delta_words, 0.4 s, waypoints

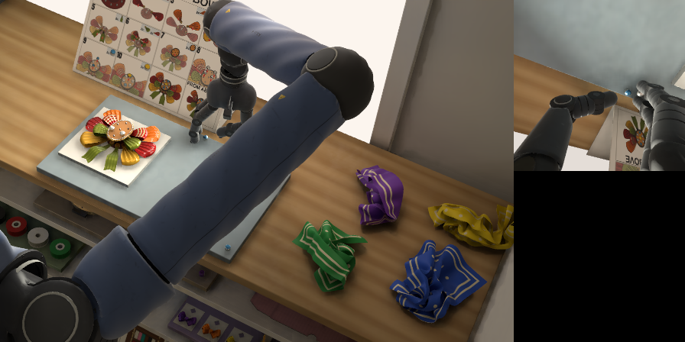R 45 1375 1388, -1 100 0, -99 -1 16, 36, tips 0 16 157, 15 75 181, -15 74 180. Camera 1416, 6 73 68, 100 -8 0

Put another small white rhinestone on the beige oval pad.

R right 1 up 7 tipaway 0 open 6t500500500i500505496m500507498
